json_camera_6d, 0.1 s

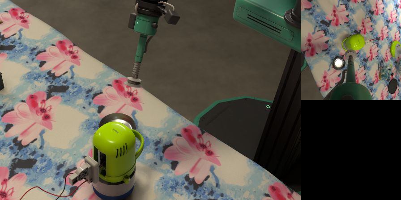R -42 -37 1069, -21 93 28, -75 3 -66, 40. Camera 976, 6 -73 -68
{"arm": {"position": [-0.042, -0.037, 1.069], "rotation": [0.625, 0.354, -0.696, -0.751, 0.029, -0.660], "gripper": 0.040}}

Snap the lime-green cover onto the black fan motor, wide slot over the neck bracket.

{"done": true}
